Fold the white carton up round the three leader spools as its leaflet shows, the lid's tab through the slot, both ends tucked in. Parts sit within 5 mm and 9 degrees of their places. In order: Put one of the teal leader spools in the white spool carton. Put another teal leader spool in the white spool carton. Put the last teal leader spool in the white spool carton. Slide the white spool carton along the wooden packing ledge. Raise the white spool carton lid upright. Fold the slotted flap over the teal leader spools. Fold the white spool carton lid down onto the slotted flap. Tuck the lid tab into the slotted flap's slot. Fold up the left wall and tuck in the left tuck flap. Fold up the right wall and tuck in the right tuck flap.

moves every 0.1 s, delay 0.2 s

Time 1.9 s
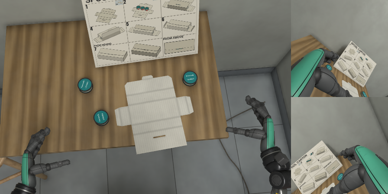C569 R573747330423526558559494581096t515488623i521606624m504606625r487607622l472604602e578768205 L433751306580515558558506419096t515512623i521394624m504394625r487393622l472396602e403753175

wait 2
Li501500500r500511501l500502501
Li502500500m501500500r500542494l502524507
Li502500500m502500500r502563467l506554496
Lr503550448l507561468
Ll505538455
Ll501511465
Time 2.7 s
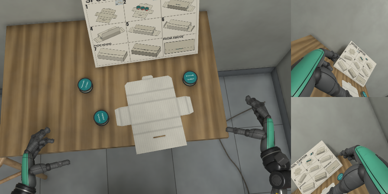C569 R573747330423526558559494581096t515488623i521606624m504606625r487607622l472604602e578768205 L433751306580515558558506419096t515512623i523395624m505394625r488450602l476438605e403753175

Ll500500486
Lr500500498l500498495
L498501505498501501500t500499500r500499496l501499497
L495502513495501502500i500501501
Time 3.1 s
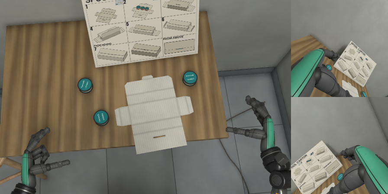C569 R573748330423526558559494581096t515488623i521606624m504606625r487607622l472604602e578768205 L433751306580515558558506419096t515512623i523394624m506394625r490460570l478462563e403753175

L492505523490502504500t500497501i500503501m500501500r500500497
L490509532486502507500m500503500l500500499
L491512537484501509500
L493514537484500509500t500498500i501498499m500501500
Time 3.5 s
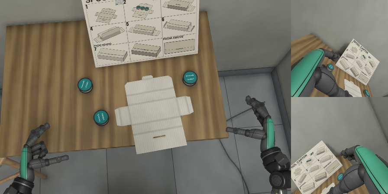C569 R573748330423526558559494581096t515488623i521606624m504606625r487607622l472604602e578768205 L431753313581524554555500417096t515510624i523398626m506394625r490460566l479461560e400760186

L497516534484499509500t500498501m500501500
L501519532484498510500t500492502i501500500m500504501r500500499l500500499
L506522530485496512500t500498500i500498499m500503500r499500500l500500501
L511524529486495512500t500499500i500500499m500504500
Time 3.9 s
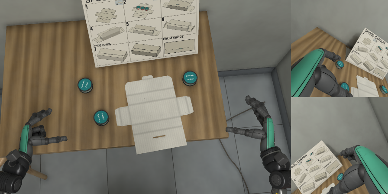C569 R573748330423526558559494581096t515488623i521606624m504606625r487607622l472604602e578768205 L429761328576546545556488418094t515508624i524401626m506397625r490460566l479461559e393763208

L517526526487494512500t500500499i500499499m500504500r500500501l500500501
L521528522489494513500t500498500
L526531518490494514500t500497500i500496498m500504500
L530533515491493515500i500496498
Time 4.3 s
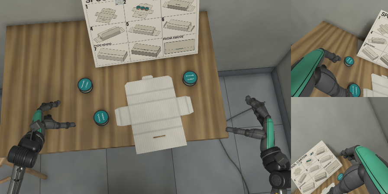C569 R573748330423526558559494581096t515488623i521606624m504606625r487607622l472604602e578768205 L435773340563567539564483425086t515504625i523405627m506402626r490460566l479461560e397766227

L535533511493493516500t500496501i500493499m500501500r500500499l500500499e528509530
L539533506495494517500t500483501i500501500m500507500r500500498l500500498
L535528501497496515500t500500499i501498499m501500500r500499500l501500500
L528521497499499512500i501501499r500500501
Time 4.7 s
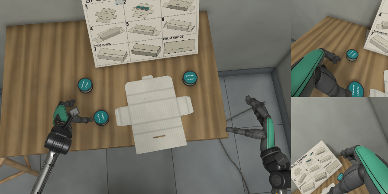C569 R573748330423526558559494581096t515488623i521606624m504606625r487607622l472604602e578768205 L448788345543583535574490434082t515500625i523402627m506405626r490460566l478461559e410771239

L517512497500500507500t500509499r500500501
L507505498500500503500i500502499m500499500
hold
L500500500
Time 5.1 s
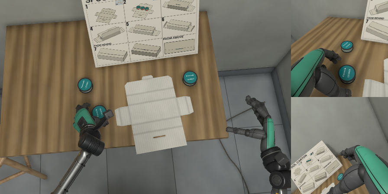C569 R573748330423526558559494581096t515488623i521606624m504606625r487607622l472604602e578768205 L457796344529589535576500435082t515501624i524403626m507405626r490460566l479461560e416772241

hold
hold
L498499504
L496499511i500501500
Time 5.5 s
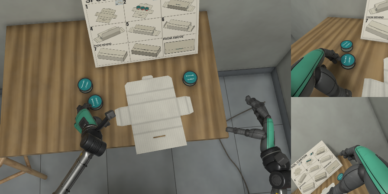C569 R573748330423526558559494581096t515488623i521606624m504606625r487607622l472604602e578768205 L457796344529589535576500435081t515501625i524405625m507405626r490460566l479461560e416772241

L494498520
L492498528
L491500530t500498500i500501500m500501500e503491521
L492505528t500493501i500504501m500503500r500500498l500500499e502492519
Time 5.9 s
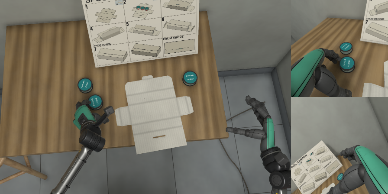C569 R573748330423526558559494581096t515488623i521606624m504606625r487607622l472604602e578768205 L456795350529589535576500435081t515501625i524406625m507405626r490460566l479461560e418771247

L493512519t500499500i500501500m500500499r500500499l499500500
L497520508t500497500i500503500m500502500l500500499
L500520502t500501499i500501499m500502500r500500501l500500501
L500517499t500499500l501500500
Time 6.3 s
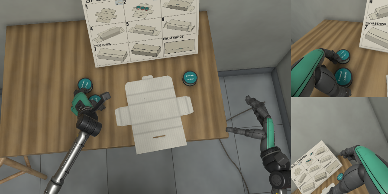C569 R573748330423526558559495581096t515488623i521606624m504606625r487607622l472604602e578768205 L453798360529589534576500435075t515497625i524408626m507407625r490460565l479461559e419769252

L499510499t500493500i500504500m500505499r500500499l500500499
L500505499t500498500i500502500m500501500r500499500l501500500
L500501500t500501499i500500501r500500501l500500501
Lt500501499i500501500m500501500r500500501l500500501
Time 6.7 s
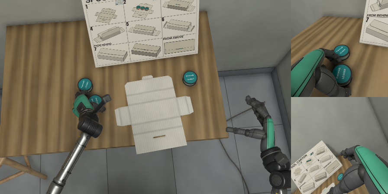C569 R573748330423526558559494581096t515488623i521606624m504606625r487607622l472604602e578768205 L453805361529589535576500435071t515496625i524410625m507410625r490460566l479461559e420770251

Lt500494500i500508500m500507500
Li500511500m500512500
Lt500494500i500505500m500505500
Lt500495500i500504500m500505500
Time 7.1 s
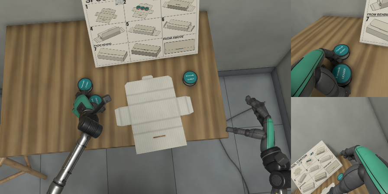C569 R573748330423526558559494581096t515488623i521606624m504606625r487607622l472604602e578768205 L453805361529589535576500435062t515492624i524416625m507415625r490460566l479461560e420770251

Lt500498500i500501500m500501500
Lt500493500i500505500m500504500r500500498l500500498
Lt500487499i499507499m500506499r500500497l501500497
Lt501486499i499507499m500507499r500500497
Lt501484498i499509499m500508498r500500497l501499497
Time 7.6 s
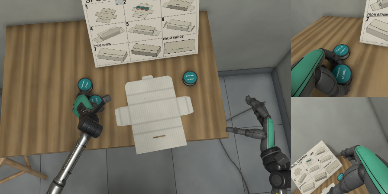C569 R573748330423526558559494581096t515488623i521606624m504606625r487607622l472604602e578768205 L453805361529589535576500435054t515489624i524421626m507420625r490460565l479461559e420770251

Lr500500497
Lr500500497l500500498
Lr500500497l500500498
hold
Lr500499497l500499498
hold
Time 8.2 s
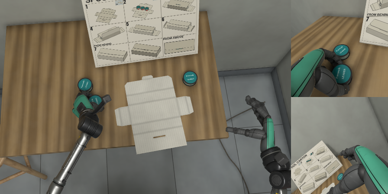C569 R573748330423526558559494581096t515488623i521606624m504606625r487607622l472604602e578768205 L453805361529589535576500435052t515488624i524421625m507421625r491460560l479460554e420770251

L500496500
L501489499r499499499l500499498
L511483494500504500500
L527480486500509500500
L539482480500512500500r500499499e499501496
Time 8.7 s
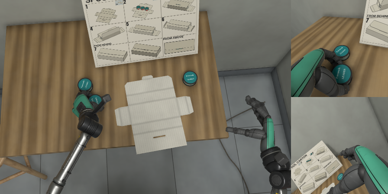C569 R573748330423526558559494581096t515488623i521606624m504606625r487607622l472604602e578768205 L454802360530589535576500435052t515488624i524421625m507421625r490459557l478459552e419770251

L543486478500514500500
L544491477499515500500
L545493477499515500500
L539494480500513499500
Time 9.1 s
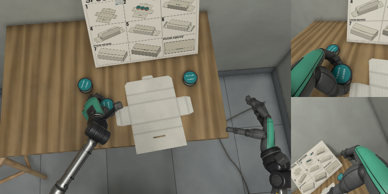C569 R573748330423526558559494581096t515488623i521606624m504606625r487607622l472604602e578768205 L470795351535589529563501422052t515488624i524421625m507421625r490458556l478459551e420771249

L530494485500510499500
L518496490499506500500
L507498496
L501499499500501500500
